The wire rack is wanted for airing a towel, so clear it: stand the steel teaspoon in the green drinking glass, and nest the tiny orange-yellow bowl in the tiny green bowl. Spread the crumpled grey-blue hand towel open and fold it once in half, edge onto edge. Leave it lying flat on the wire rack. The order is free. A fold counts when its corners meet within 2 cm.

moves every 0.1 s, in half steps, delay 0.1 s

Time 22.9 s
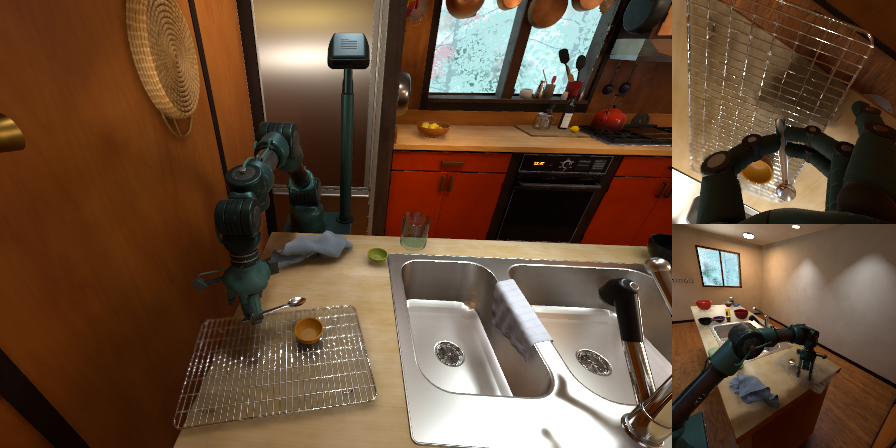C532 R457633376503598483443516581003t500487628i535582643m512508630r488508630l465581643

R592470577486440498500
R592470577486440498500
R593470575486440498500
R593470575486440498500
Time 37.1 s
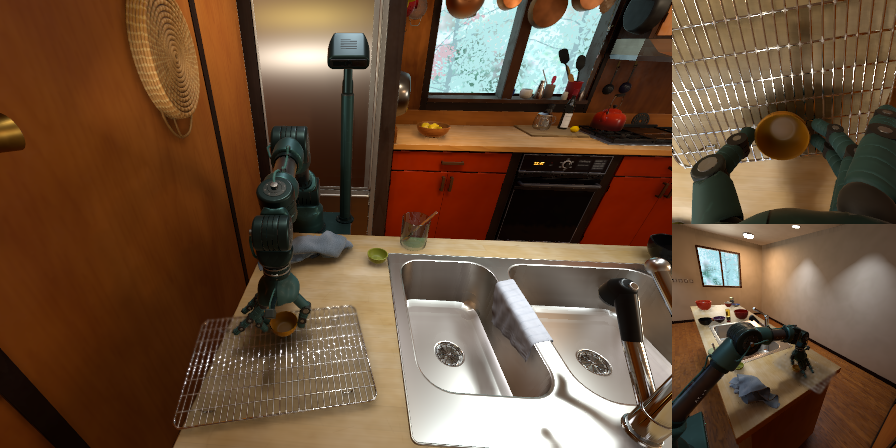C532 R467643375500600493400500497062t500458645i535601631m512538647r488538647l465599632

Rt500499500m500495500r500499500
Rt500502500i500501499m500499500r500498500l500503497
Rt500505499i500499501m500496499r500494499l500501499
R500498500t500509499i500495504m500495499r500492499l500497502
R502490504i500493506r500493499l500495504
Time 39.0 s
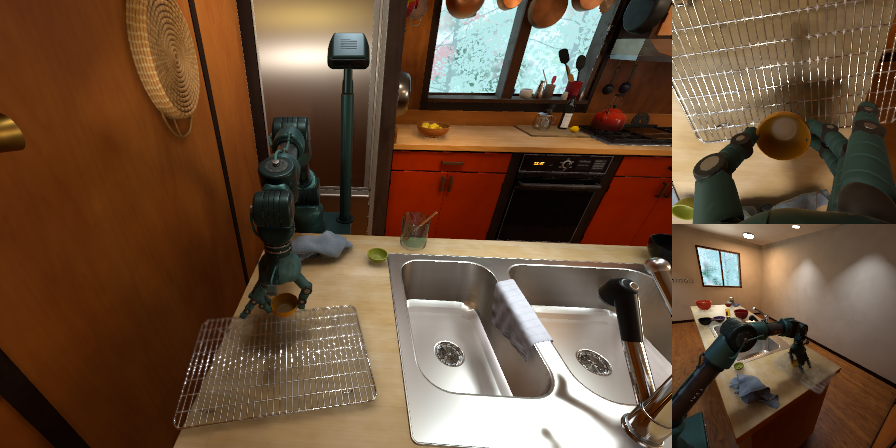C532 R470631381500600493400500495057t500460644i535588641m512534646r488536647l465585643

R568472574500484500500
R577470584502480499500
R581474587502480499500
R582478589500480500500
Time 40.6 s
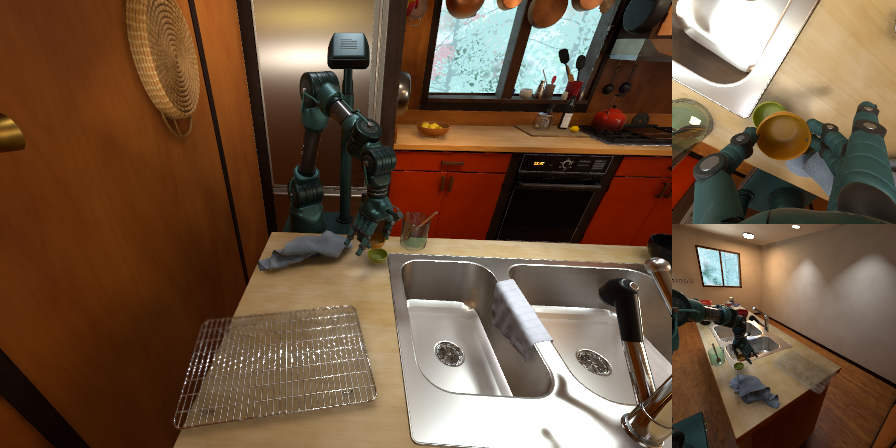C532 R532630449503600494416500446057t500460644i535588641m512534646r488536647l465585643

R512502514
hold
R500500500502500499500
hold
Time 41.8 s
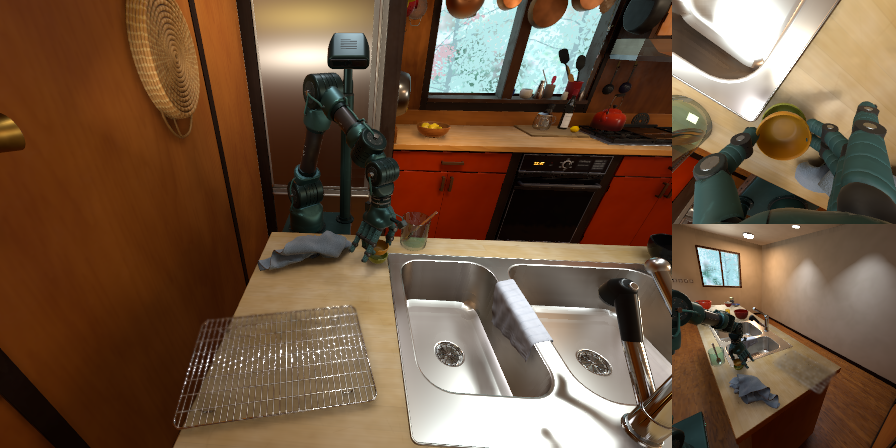C532 R534641451504600495417500444057t500460644i535588641m512534646r488536647l465585643

R500516500
R500508500
hold
hold
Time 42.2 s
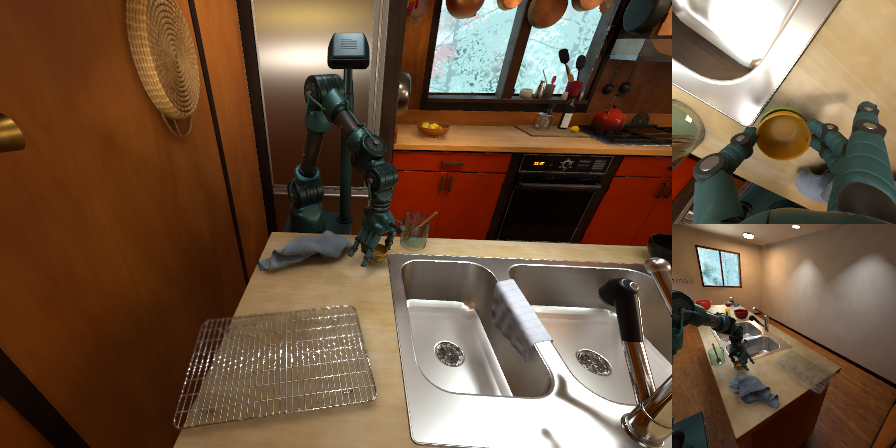C532 R534643451504600495417500444057t500460644i535588641m512534646r488536647l465585643

hold
Rt500505500i500501500m500497500r500496500l500502499
Rt500501500m500499500r500499500l500501500
Rt500499500m500501500r500501500
Rt500499500i500500501
Rt500499500i500498501m500501500r500501500l500499500
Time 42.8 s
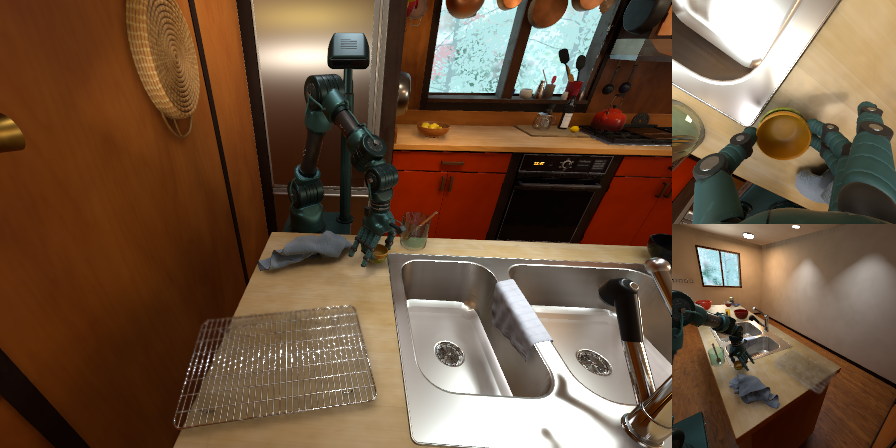C532 R534643451504600495417500444060t500459645i535588640m512536647r488537647l465585643

Rt500498500i500501500m500502500r500501500l500501500
Rt500495500i500503498m500506500r500506500l500502499
Rt500491500i500509494m500510500r500509500l500510493
Ri500512491m500509500l500513491
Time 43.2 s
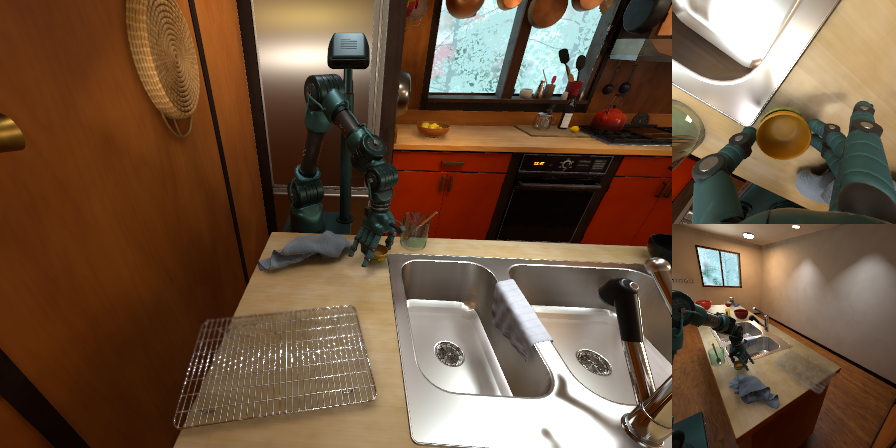C532 R534643451504600495417500444066t500456645i535588641m512539647r488541647l465587641

Rt500495500i500508494
Rt500498500l500507494
Ri500504497
R500494500t500497500i500504497m500504500r500503500l500504497
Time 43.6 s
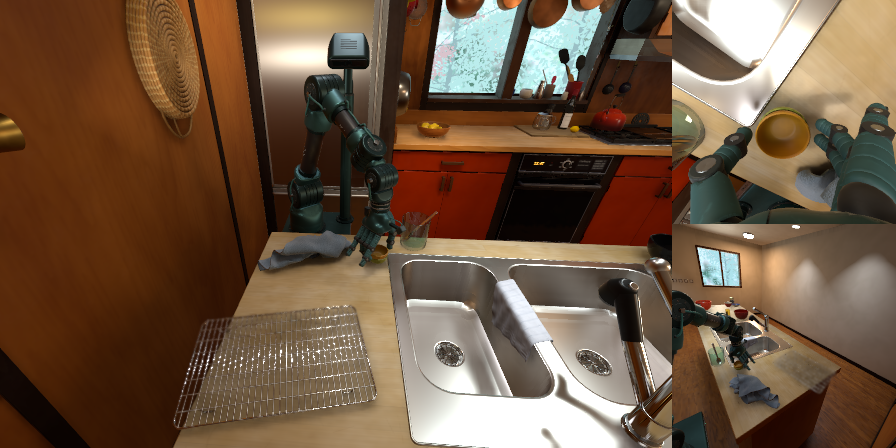C532 R534643451504600495417500444078t500451645i535596635m512546647r488547647l465595635

R500482500t500494500i500504496m500507500r500507500
R500464500t500490500i500504496m500510500r500510500
R500444500t500491500m500509500r500509500l500504497
R500440500l500504496
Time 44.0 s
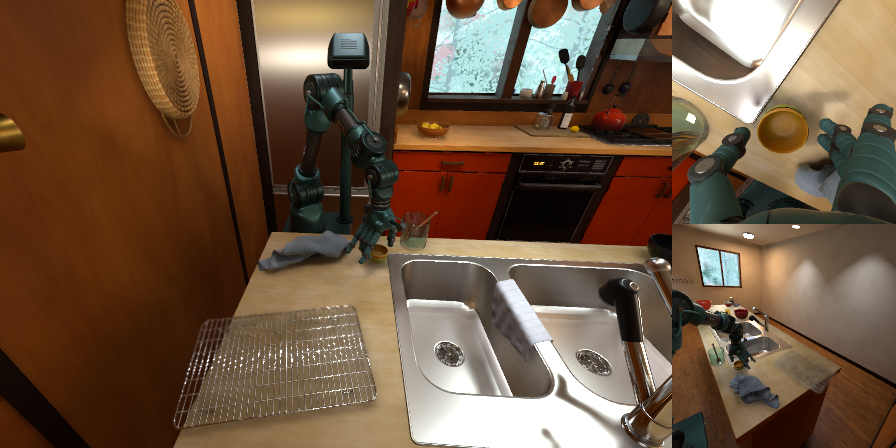C532 R534638451504600494417500444091t500445645i535597634m512554647r488554647l465598633

R500454500l500504496
R500474500i500504497
R500488500
hold
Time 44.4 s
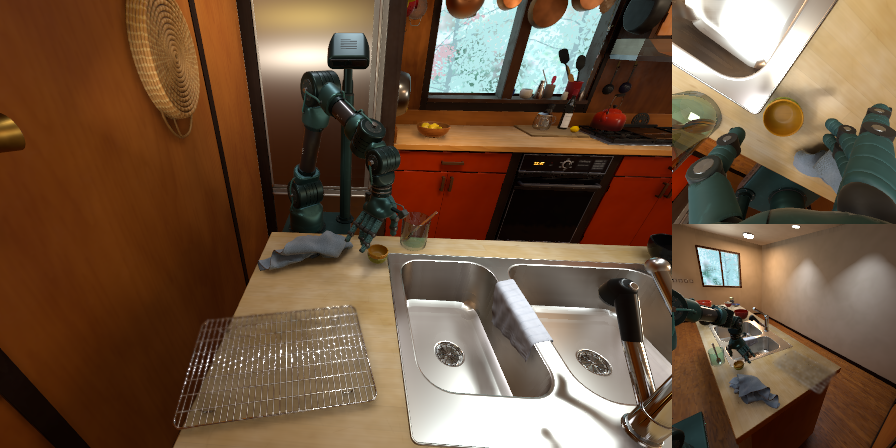C532 R534630451504600494417500444098t500442645i535598633m512558647r488558647l465602629

Ri500504496
hold
R496496502500496500500t500504500m500497500r500498500
R488486504497492499500t500507500m500493500r500494500
R473474509495484498500t500510500m500490500r500491500
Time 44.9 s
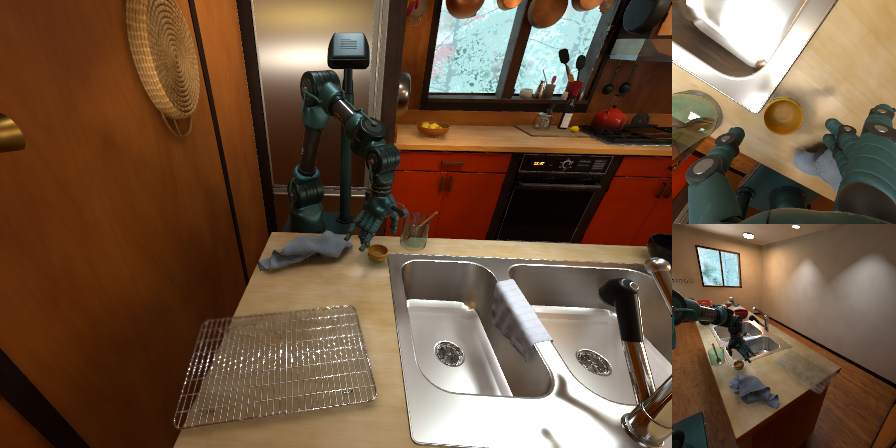C532 R533629451504600494418500443097t500442645i535599633m512557647r488557647l465603629

R455466513493474499500t500509500m500489500r500489500
R436464520491460500500t500507500m500489500r500489500
R419466525487450502500t500506500m500489500r500489500
R408474530484442504500t500506500m500488500r500489500
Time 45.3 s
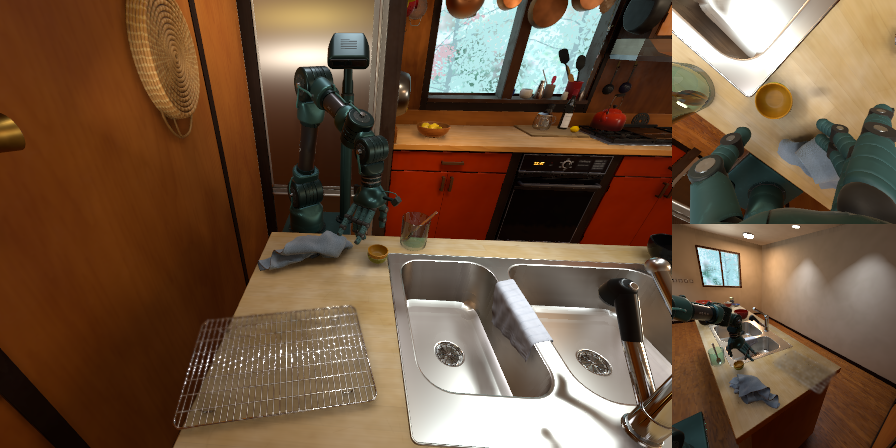C532 R523622454506599490433497426076t500450645i535598633m512544647r488545647l465603629

R400486532482438504500t500507500m500495500r500490500
R398498533481438507500t500508500m500495500r500495500
R396504534478438511500t500509500m500497500r500496500
R401516531478440513500t500509500m500497500
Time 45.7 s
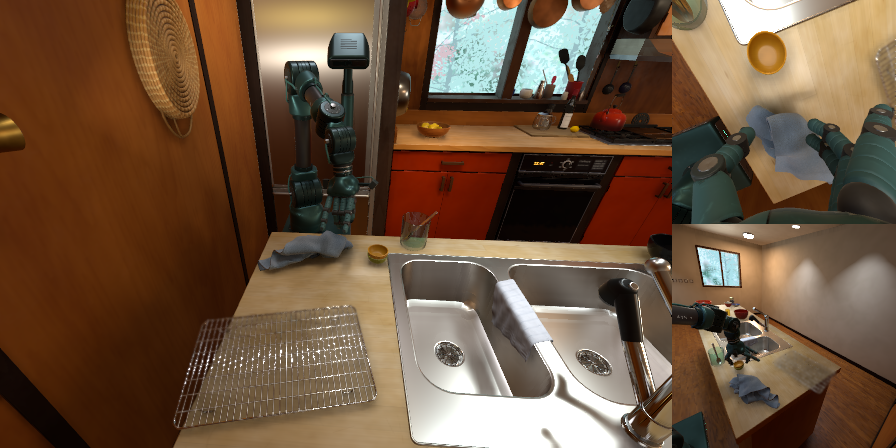C532 R502620461510597480471483406061t500456645i535598633m512536647r488535647l465603629

R405530529478442515500t500501499i500504497m500497499r500496499l500499501
R413544527481448516500t500500499i500504496m500499500r500499500l500500501
R429550524485458514500t500503499
R448544517490470512500t500503500i500502498m500499500r500499500
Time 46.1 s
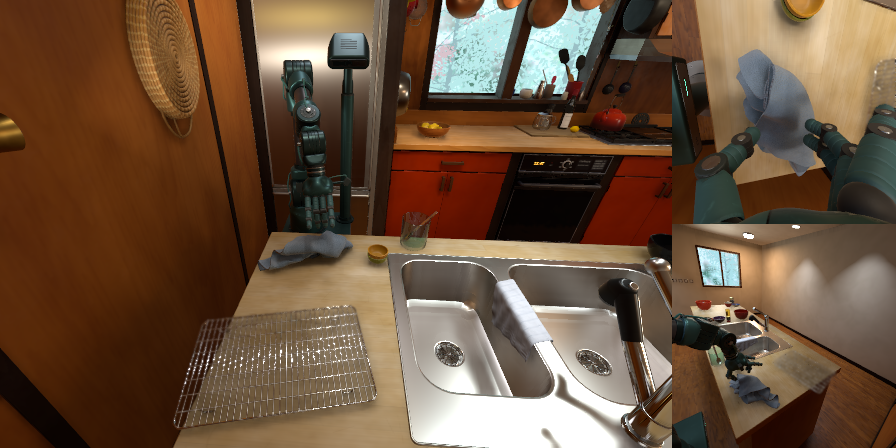C532 R483627466510595469512468406054t500460644i535601631m512533646r488532647l465603629

R465534511493480508500t500506499i500498501m500496499r500496499l500498502
R480522505496488504500t500502500i500501499m500499500r500501500l500501499
R492510502497496504500t500502500i500501499m500501500r500502500l500502498
hold
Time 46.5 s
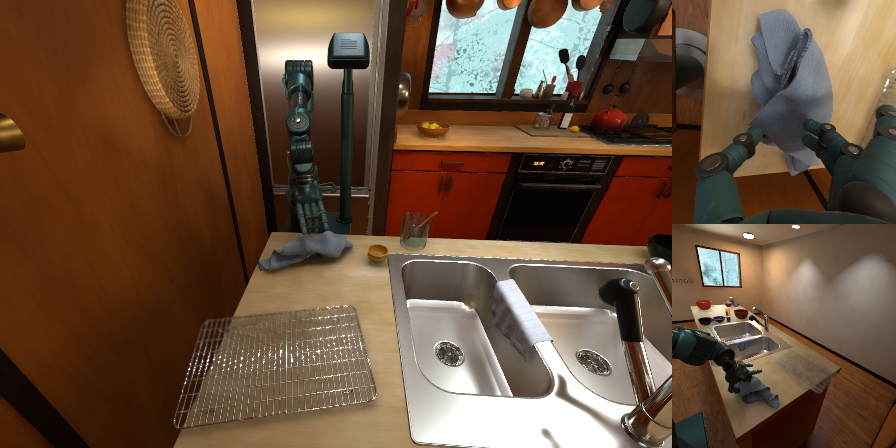C532 R476633468510594466526465410049t500464644i535601630m512531646r488531646l465601631

Rr500501500
hold
R499504503t500503500m500497500r500496500
R498514505503500501500t500501500m500499500r500499500l500502498
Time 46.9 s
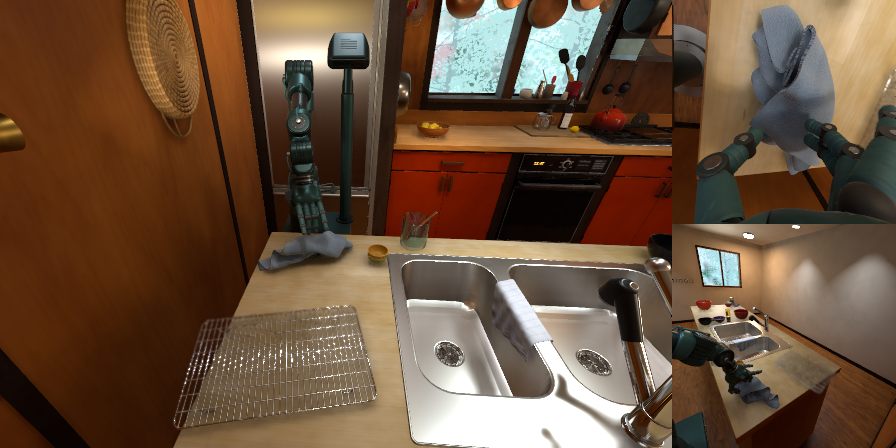C532 R476633468509594466526465410050t500465644i535602629m512533646r488533647l465601631

R495526509504500500500t500506499i500498502m500496499r500496499l500500499
R493538512505500502500t500502500i500501500m500498500r500498500l500502498
R492542515505500502500t500503500i500500501r500498500
R494538510t500507499i500496504m500495500r500494499l500501499
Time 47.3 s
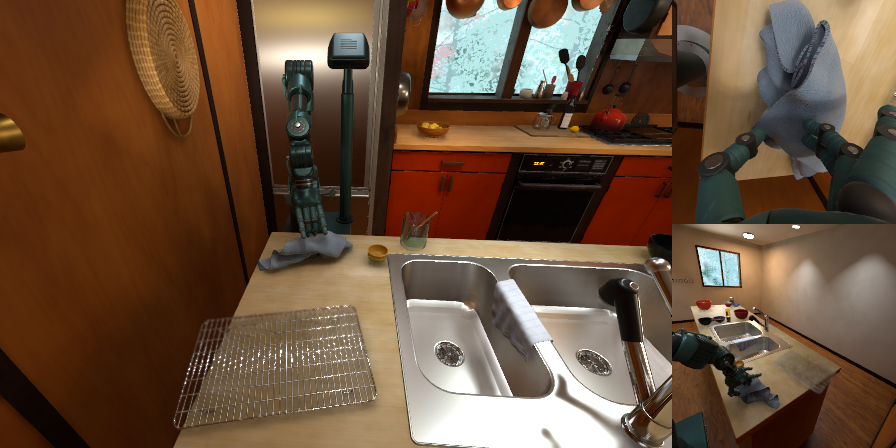C532 R475639471509595469526468409044t500468644i535602629m512530646r488530646l465599633

R498528505503500501500t500501500i500499500m500500501r500499500l500504497
R499520503t500504500i500499500m500497500r500497500l500502498
R500512500t500507499i500498502m500494499r500494499l500499501
R500506500t500505499i500496504m500496499r500495499l500495504
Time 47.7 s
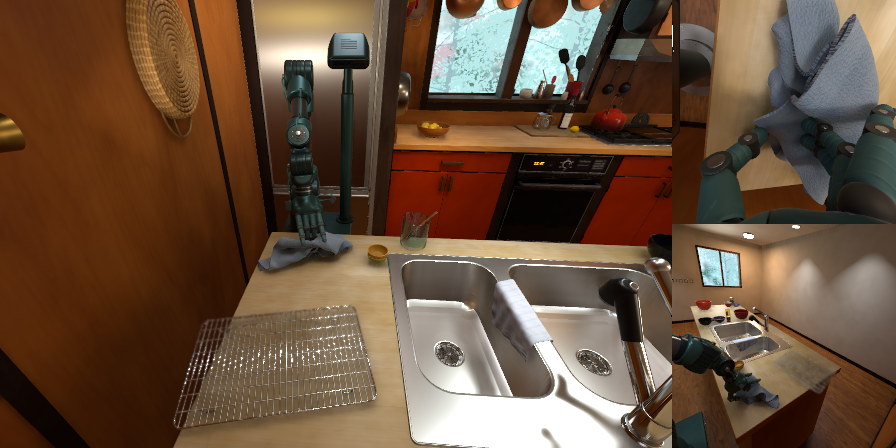C532 R474645472508595470526469409039t500471644i535598633m512528646r488528646l465599633

Rt500503500i500496503r500497500l500495504
Ri500497502l500497502
Rt500500501i500501499m500500501l500500499
Ri500504497l500502498
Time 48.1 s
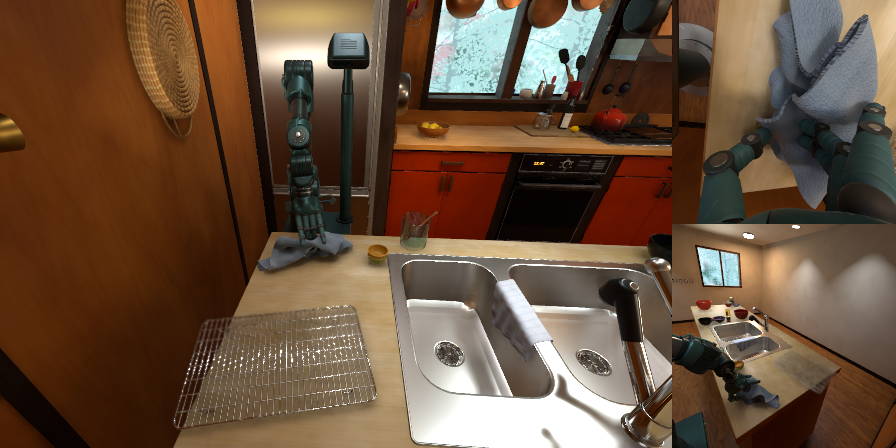C532 R474645472508595470526469409032t500475643i535591638m512524646r488525646l465593637

Rt500499500i500506495l500500499
Ri500506495l500501499
Ri500506495l500502499
Rl500503498
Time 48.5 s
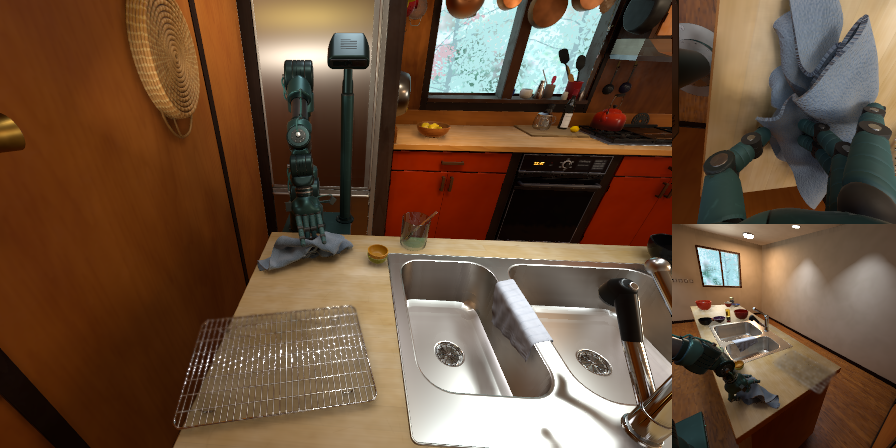C532 R474645472508595470526469409033t500474644i535594636m512525646r488525646l465595635

Rt500501500i500506495m500499500r500498500l500503498
R500498500t500505499m500496499r500495499l500501499
R500496500t500509498i500501499m500493498r500492498l500496503
R500496500t500512497i500497502m500491498r500490498l500494505
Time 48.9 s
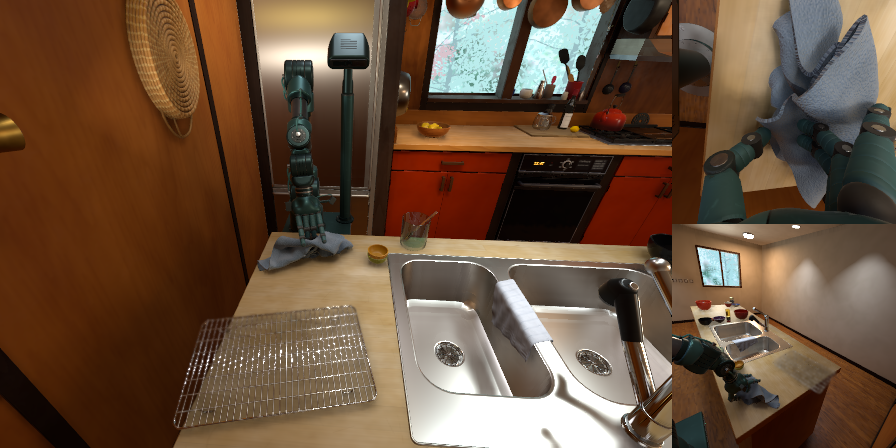C532 R474645472508595470526469409027t500477643i535596634m512522646r488521645l465597634

Ri500495503m500492498r500492498l500493505
R500498500t500509498i500496503m500493499r500493499l500493504
R500494500t500507498i500499501m500494499r500494499l500495503
R502482495t500506499r500495500l500493504
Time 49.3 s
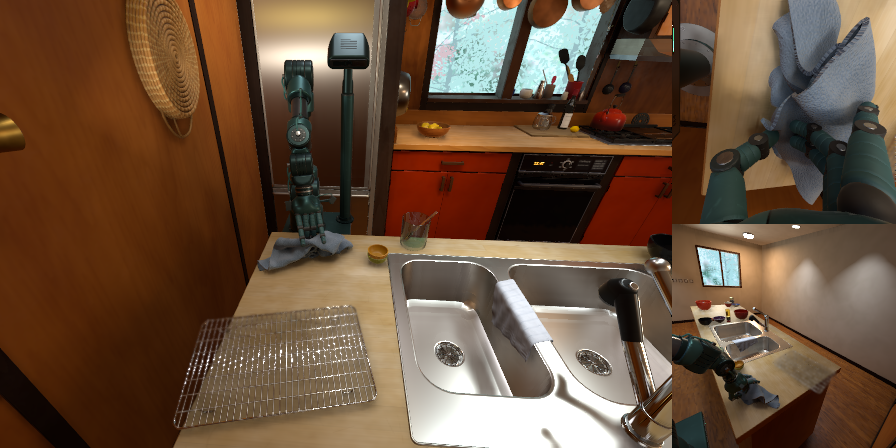C532 R474644472508595470526469409008t500486641i535589640m512513644r488513644l465588640

R505470491t500505499m500496499r500495499l500493504
R507458488t500504500i500499500m500497500l500493504
R506450486t500504500m500496500r500496500l500495502
R505456484t500504500r500497500
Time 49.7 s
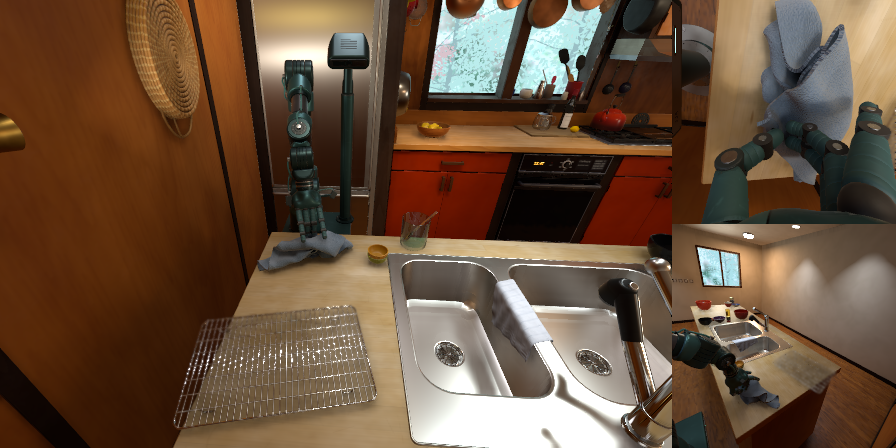C532 R475636469508595470526469409000t500491640i535588640m512509644r488508643l465581644

R505470488i500496502m500497500r500497500l500497501
R504484494t500494504i500515489m500504503r500505503l500523485
Rt500497504m500501503r500502503
Rm500500502r500500502
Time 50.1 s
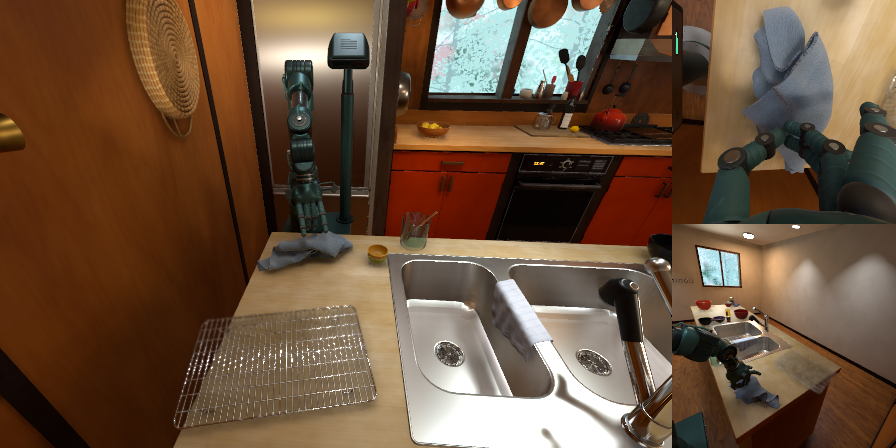C532 R476631468508595470526469409001t500490643i535598633m512509646r488509646l465596635

R500500500t500501502m500497501r500497501
Rt500503501m500495500r500496500
Rt500504500r500496500
Rt500505498i500499500m500496498r500497498l500499500
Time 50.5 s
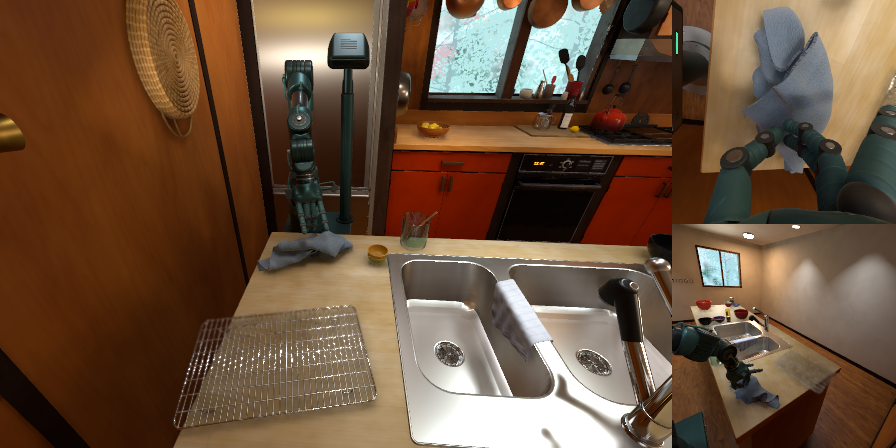C532 R476631468508595470526469409000t500491644i535602629m512505647r488506646l465602630

Rt500509496i500496503m500493497r500493497l500496503
Rt500512494i500493506m500491496r500491496l500494505
Rt500508497i500492507m500494498r500494498l500494505
R501502502500502500500t500505498i500496503m500497499r500497499l500496503
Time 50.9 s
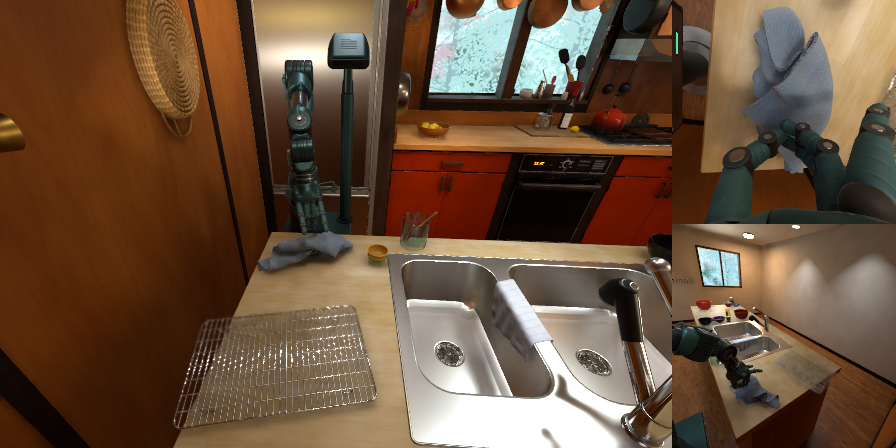C532 R476631468508595470526469409000t500494643i535594636m512503646r488503645l465597634

R500506504502504499500t500494500i500502498m500508500r500508501l500501499
R498512510503508501500t500482501i500508494m500516501r500517501l500506495
R498518514505510502500t500480501i500508493m500517501r500521501l500507494
R500522518505512502500t500481501i500507494m500517501r500517501
